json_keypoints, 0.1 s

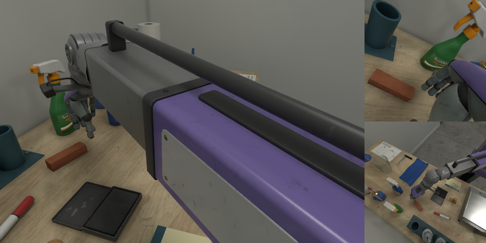R 673 -404 90, -5 1 -100, 88 -48 -5, 51, tips 15 14 122, 21 81 123, 4 81 123, -12 81 119, -28 83 106. Camera 278 4 405, 27 -82 -50, -95 -31 -1
{"arm": {"points": [678.9, -405.1, 210.0, 641.6, -386.6, 91.9, 704.3, -420.7, 88.4], "thumb": [15.1, 14.4, 121.8], "index": [21.0, 80.8, 122.9], "middle": [3.6, 80.8, 122.7], "ring": [-12.5, 81.4, 119.3], "little": [-27.7, 82.8, 106.1]}}

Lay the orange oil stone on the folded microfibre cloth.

{"arm": {"points": [713.0, -379.4, 198.2, 678.2, -367.9, 78.5, 745.7, -391.8, 78.0], "thumb": [15.1, 14.2, 121.8], "index": [21.0, 81.0, 122.9], "ring": [-12.4, 81.3, 119.3], "little": [-27.9, 83.0, 106.5]}}
